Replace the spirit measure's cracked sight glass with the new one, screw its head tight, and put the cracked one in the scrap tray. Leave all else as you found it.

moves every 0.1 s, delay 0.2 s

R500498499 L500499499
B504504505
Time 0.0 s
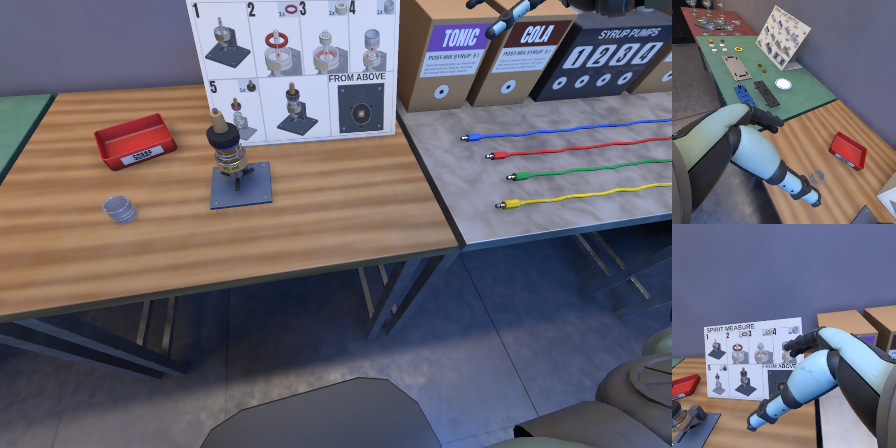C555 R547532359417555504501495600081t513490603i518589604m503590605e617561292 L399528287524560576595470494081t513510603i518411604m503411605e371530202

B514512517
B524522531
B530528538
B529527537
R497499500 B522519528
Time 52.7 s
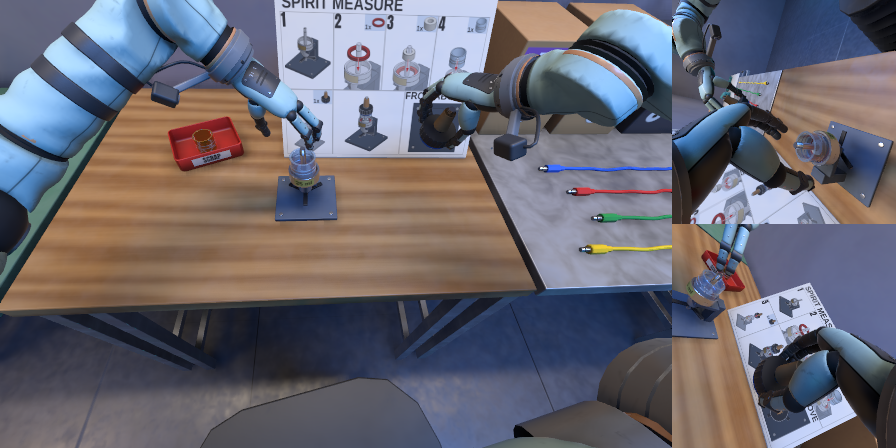C555 R538565344495596526439476576044t512510604i518566605m504567606e619518280 L479569343508595529404500528062t513498605i518423606m504424605e411553288

R453496499494495498500e466484537 L447498500500491501500
R452496499493494498500e462483535 L448499499501491502500
R452496499493494498500 L449500498501491501500
R452497499493495499500 L450501498501491501500
R453499499494495499500 L449502499501491501500
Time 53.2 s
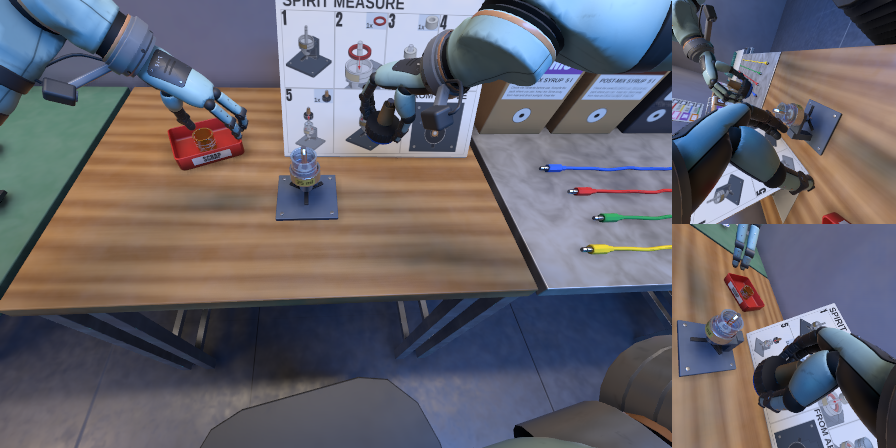C555 R514563343498599514431489572044t512510604i518566605m504567606e601509299 L451568343502595531401499511062t513498605i518423606m504424605e395553276

R455501499494495499500 L449502499501491502500e482502482
R459503499494495499500t504533491i499480495m500487497 L450502499501491502500
R470508500496496500500 L454503499501492501500
R481512500497497500500 L461502499501493501500
R492513499 L478500499
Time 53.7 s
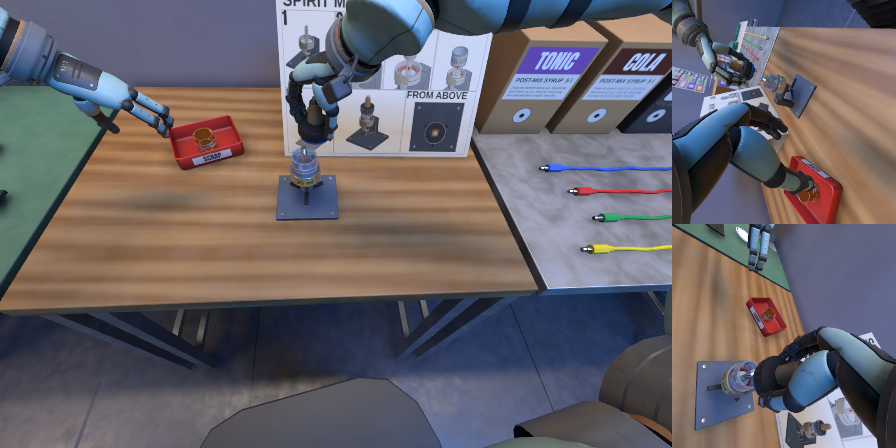C555 R491566343500600502425499566044t513510604i518566605m503566606e581508311 L423570343495594533400497494062t513498605i518423606m504424605e385554265

R499513499
R502507499
R502501499
L501498499
hold
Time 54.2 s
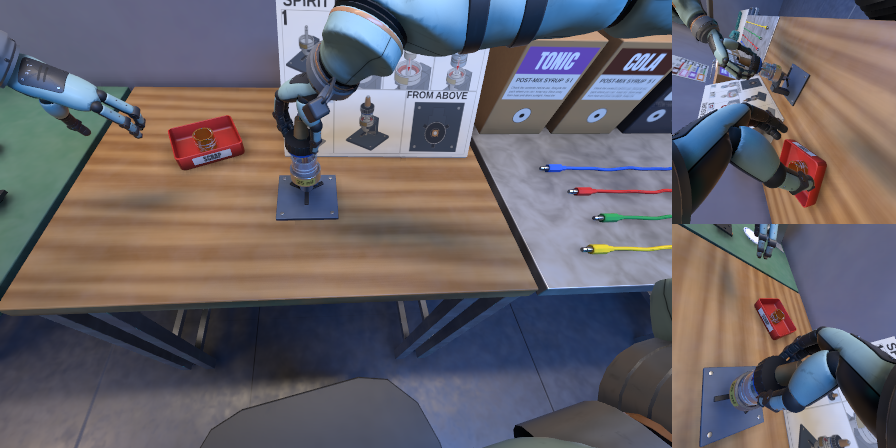C555 R489571343500600500424500565044t513510604i517566605m503566606e578511313 L417570343494594533400496491062t513498605i518423606m504424605e382553263

hold
hold
R502499499 L502498499
R503499500 L503498499
R503499499 L503499499
hold
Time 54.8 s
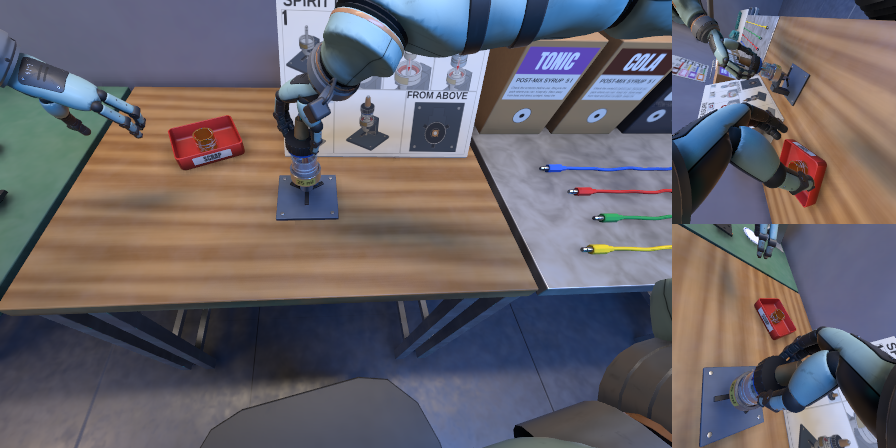C555 R489571343500600500424500565044t513510604i517566605m503566606e578511313 L417570343493594533400496491062t513498605i518423606m504424605e383553263

Rt502533491m501488497
hold
R501498500
R501498501501500499500 L501498499
R500499501502500498500
R500501500
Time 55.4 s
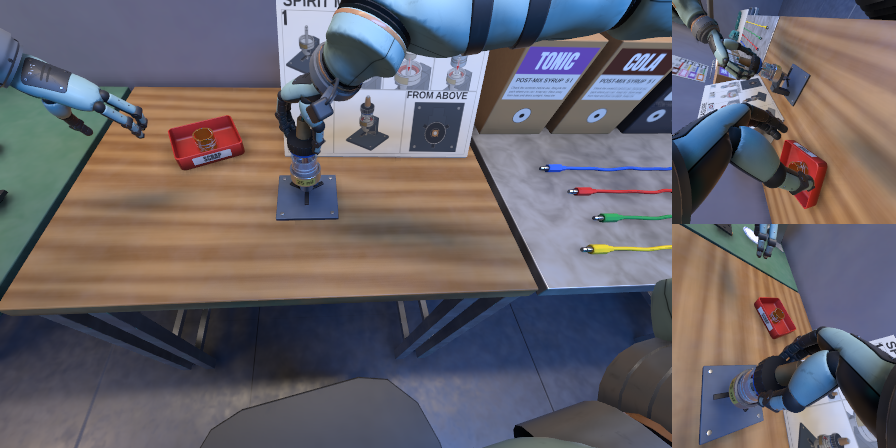C555 R489571343501600501424500565044t513510604i517566605m503566606e578511313 L417570343493594533400496491062t513498605i518423606m504424605e383553263

R500502499
R501503499
R501504499t501533491
R501504499
R501503499
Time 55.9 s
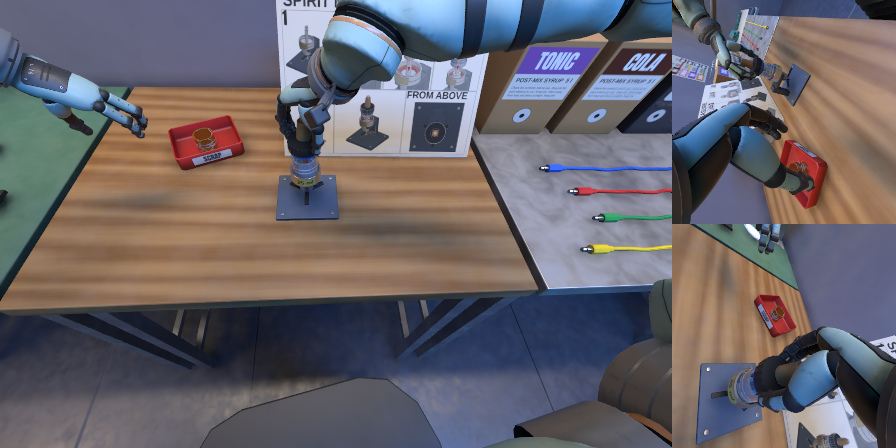C555 R489573344502600502424500565044t513510604i517566605m503566606e578511314 L417570343493594533400496491062t513498605i518423606m504424605e383553264

R501501499
hold
hold
R501500500500524500500
R501500500500549501500
R500500500501557501500
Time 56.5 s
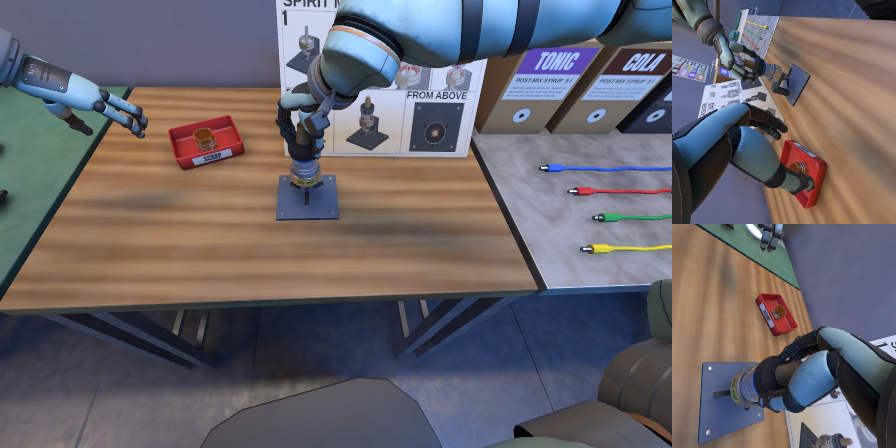C555 R489574344502600502428500569044t512510604i518566605m503566606e575510314 L417570343493594533400496491062t513498605i518423606m504424605e383553264

R500499500501557501500
R501499500502557501500
R501500500502557501500
R501499500501557501500
R501499500501558500500
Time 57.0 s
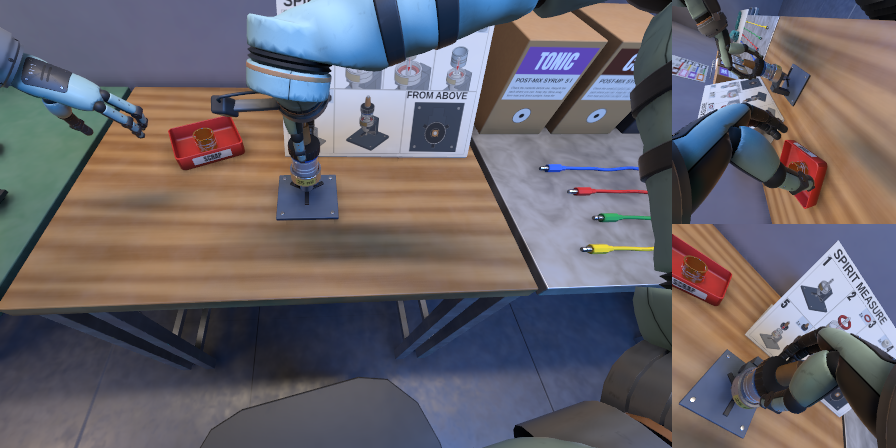C555 R489574344501600501526499597044t510510604i518566605m503567606e550504313 L417570344493594533400496491062t513498605i518423606m504424605e383553264

R501500499501558500500
R501500499501557501500t506533492
R501499498501557501500
R501499498501557500500
R501500498501557500500
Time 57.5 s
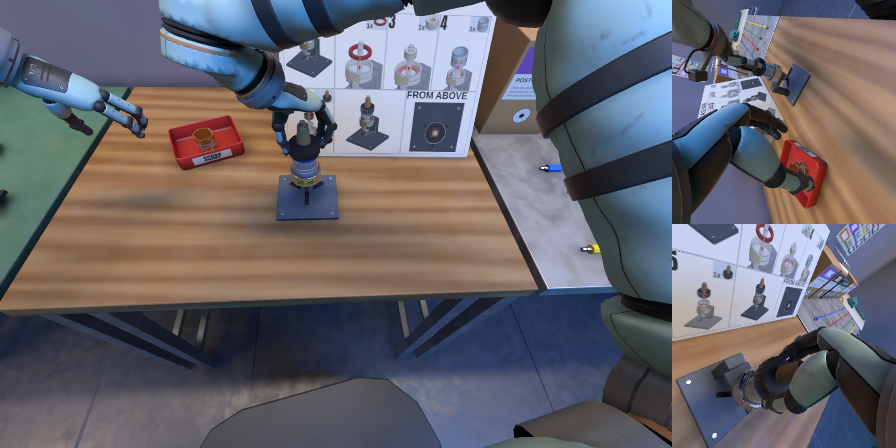C555 R490574344501600501598499521044t509510604i518566605m503567606e530509311 L417570343493594533400496491062t513498605i518423606m504424605e383553264

R500500498501557501500t506532492m501486497
R500500498500557502500
R501500498500556502500
R501500499500557501500e528526519
R501500499500557500500
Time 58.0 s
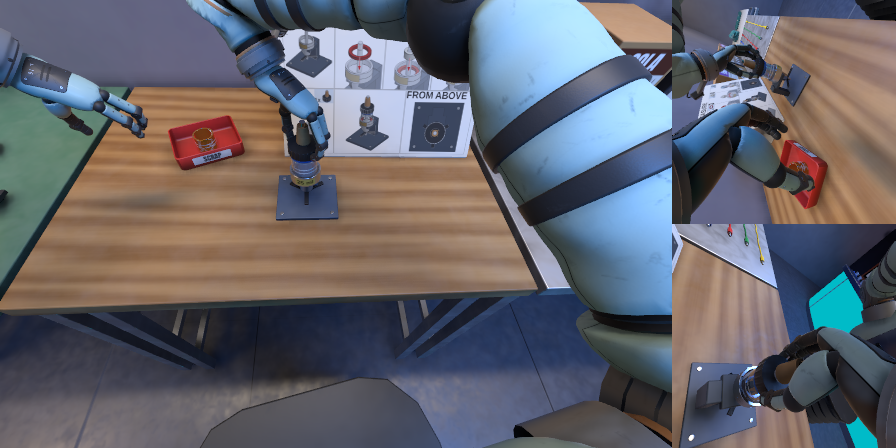C555 R490574344500600501564501423044t513511604i518567605m504568606e529521315 L417570343493594533400496491062t513498605i518423606m504424605e383553264

R501500498500557501500
R501500498500558502500
R501500498500558502500
R501500498500558502500
R500500498499558502500e550529497
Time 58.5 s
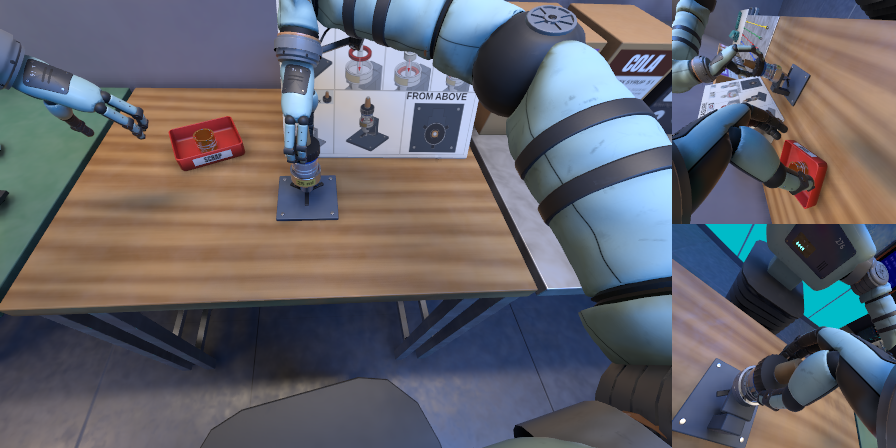C555 R490575343501600501462502407044t514511605i518567605m504567606e557536323 L417571344494594533400496491062t513498605i518423606m504424605e383553263

R500499498499554502500
R500499498499533502500
R500499498499511501500
R500499498500502501500
hold
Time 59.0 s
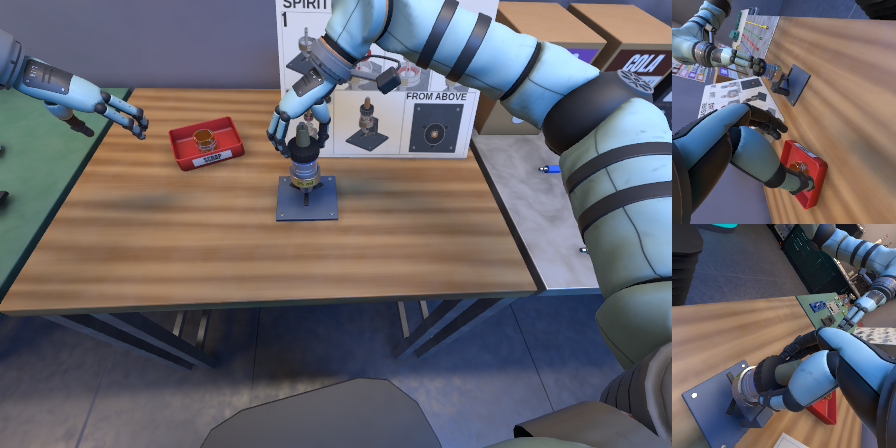C555 R489575343500600500406500466044t512510605i517567605m503567606e574544322 L417571344493594533400496491062t513498605i518423606m504424605e383553263

hold
Rt502525495i500484498m500490498
Rt500509499i500495499m500497499
R501498499t500499500i500501500m500501500
R501498499500499500500t500499500
R501498499500498500500t500499500i500502500m501502500
R501499499500494500500t500498500i500502500m500502500
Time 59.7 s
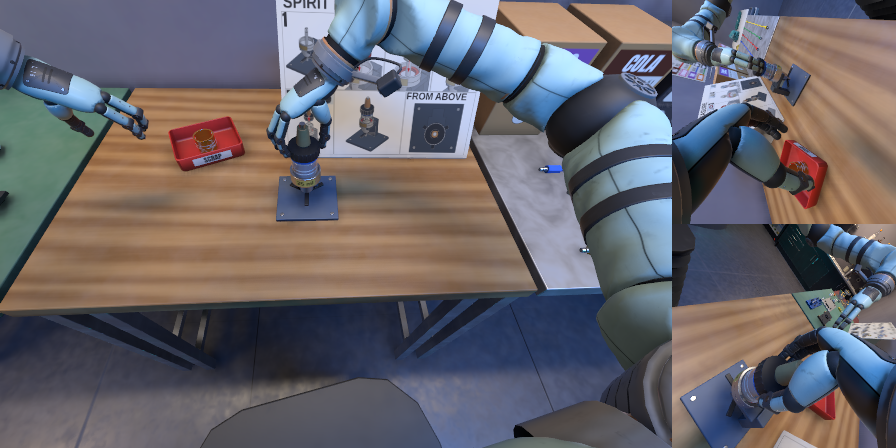C555 R490575343500600500406500466048t512508604i518568605m503568606e575544322 L417571343493594533400496491062t513498605i518423606m504424605e383553263

R501499499500474499500t500494500i500505500m500505500
R501499499500454499500t500492499i500509500m500509499
R500498500500445500500t500495499m500506499
R500498499500443500500t500499500i500503500
R500498499500443500500
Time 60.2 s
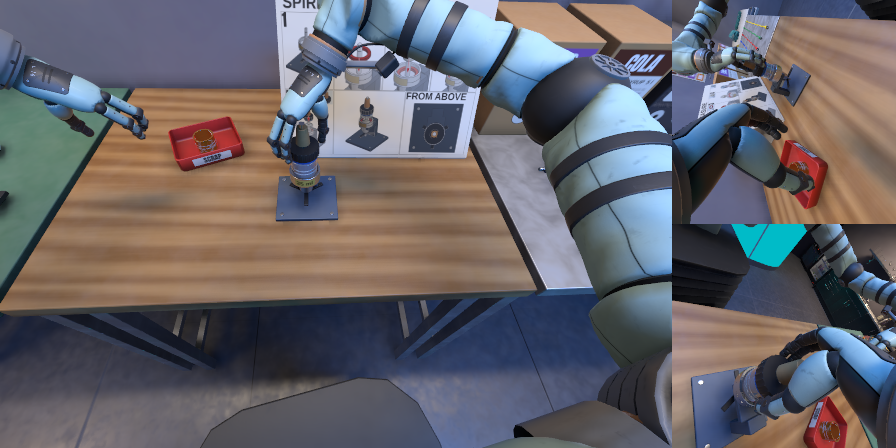C555 R490575343500600500442500419063t512501604i518577605m503576605e561538324 L417571344493594533400496491062t513498605i518423606m504424605e383553263

R500498499501444500500
R500497498501444499500
R501497498501443499500
R501497499501443499500
R501498499501444499500
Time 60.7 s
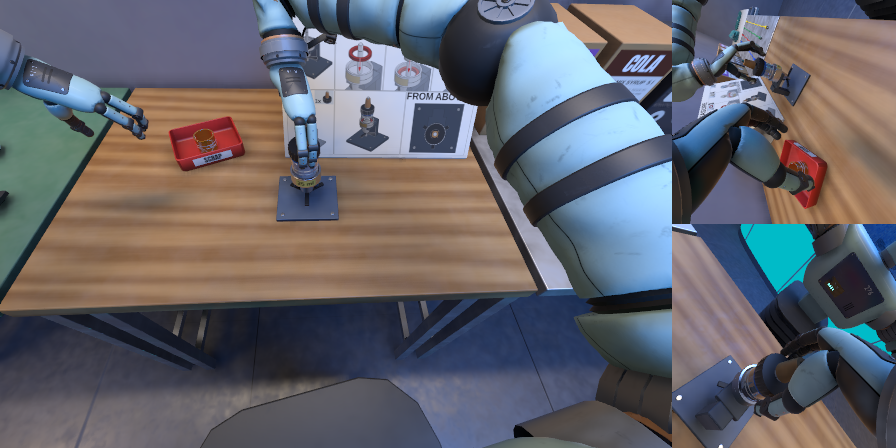C555 R490575344499600499544500410063t512502604i518577605m503577605e532524317 L417571343493594533400496491062t513498605i518423606m504424605e383553263

R502498499501443499500
R502498499501443500500
R502498499501444500500
R501498499501444500500e519482499
R500499499501444500500
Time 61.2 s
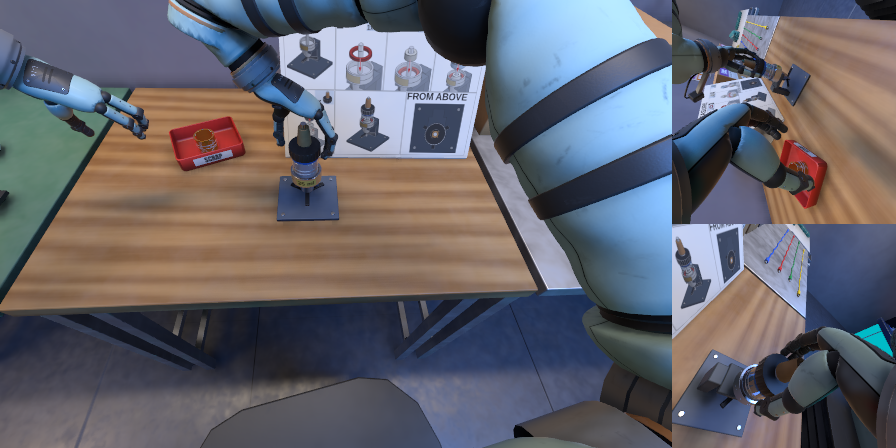C555 R490575344500600500600500498063t512502604i518577605m503577605e529511311 L417571344494594533400496491062t513498605i518423606m504424605e383553264

R500499498500445500500
R500498498500445500500e536490504
R501498498500444500500
R502498498500445501500
R502498498500445501500
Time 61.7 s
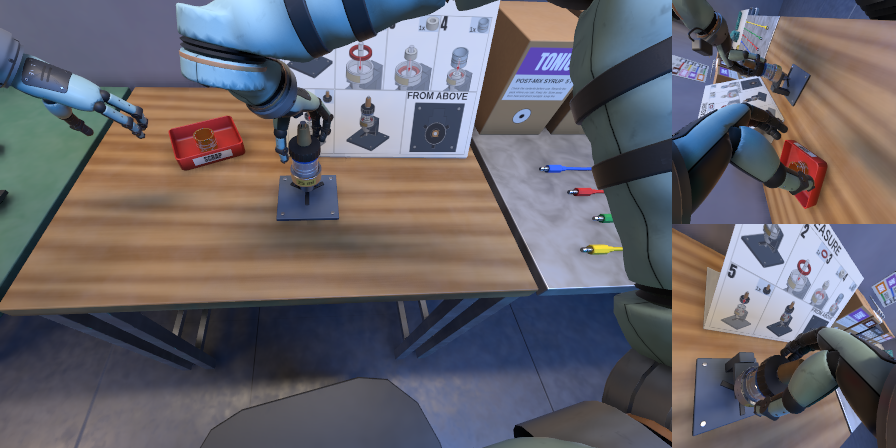C555 R489575344501600500548500588063t512502604i518577605m503577605e547504313 L417571343494594533400496491062t513498605i518423606m504424605e383553264

R502499499500445501500
R502500499499445500500
R502499499499445500500
R502499499499449501500
R502499500500469502500
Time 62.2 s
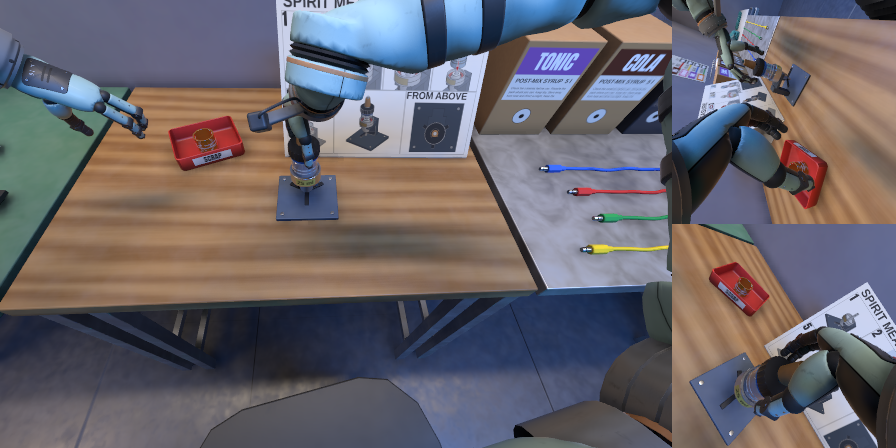C555 R489575343501600500446500584063t512502604i518577605m503577605e572509314 L417571344494594533400496491062t513498605i518423606m504424605e383553264

R502498501500490502500
hold
R500499500
Rt501503500i500496500m500497500
Rt501509500i500494500m500495500
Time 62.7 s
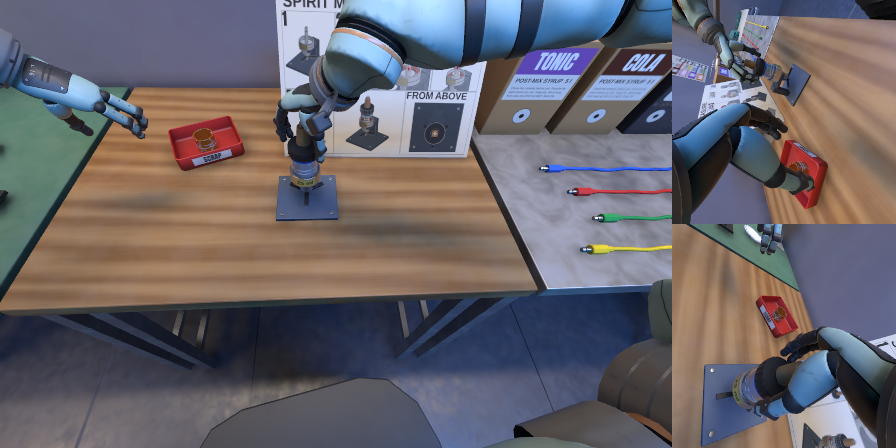C555 R489575343500600501424499565063t512502604i518577605m503577605e578512314 L417571343494594533400496491062t513498605i518423606m504424605e383553264

Rt500506500i500494500m500495500
Rt500505500i500494500m500495500
Rt500499500i500495500m500495500
Rt500499500i500496500m500495500
Rt500508500i500495500m500499500
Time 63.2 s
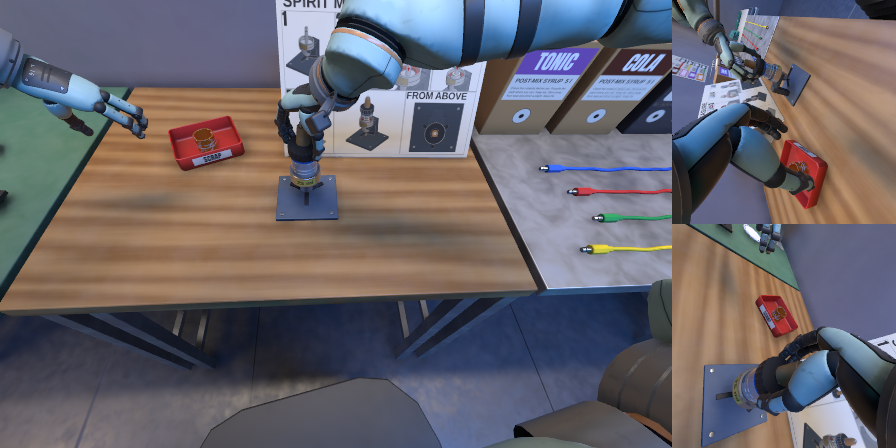C555 R489575343500600500425499566049t513507604i518568605m503569605e578512314 L417571343493594533400496491062t513498605i518423606m504424605e383553264

Rt501521497i500488498m500496499
Rt502532493i499482496m500492498
Rt502531493i499481496m500491498
R501498499500504500500i499480496m501489498
R500499499499524499500t502526494i499483497m501490498
R500499500499545499500t502521496i499486498m501493499
R500499500500555500500t502517498i499489499m500494500
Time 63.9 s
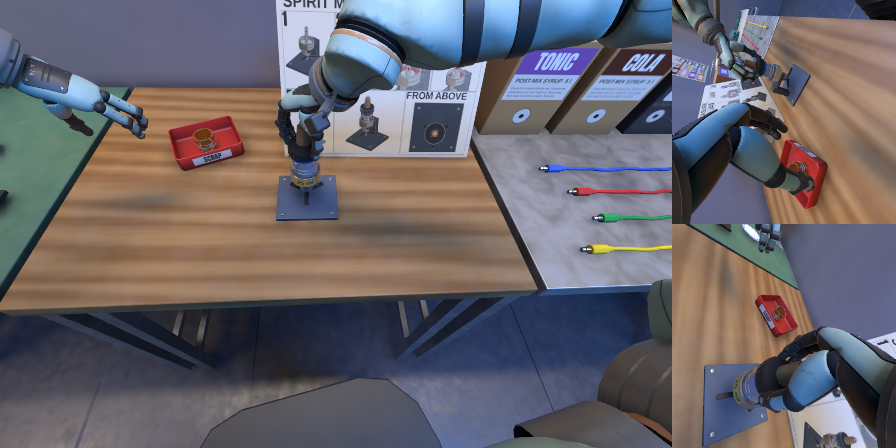C555 R489575343500600500430500571044t513511604i518567605m503568605e575510314 L417571344493594533400496491062t513498605i518423606m504424605e383553264

R500499499501557500500t501513499i499491499m500496500
R501499499500558500500t501510499i499492499
R501499499500558499500t501508499i499493499m500496499
R501499499500557499500t501509499i500492499m500495499
R501500498500557499500t501513499i500489499m501494499
